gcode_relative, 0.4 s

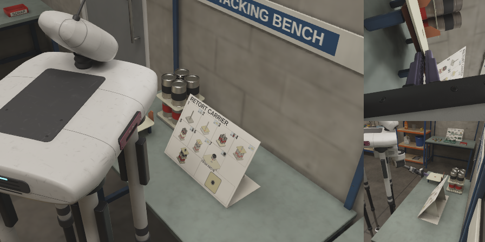R 597 183 872, 70 -71 0, 0 0 100, 5. Base. Camera -739 -572 2040, 77 24 -60, 29 -96 0

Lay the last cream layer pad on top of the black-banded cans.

G91 G1 X-1.6 Y1.6 Z10.0 A0.0 B0.0 C0.0 S0.0
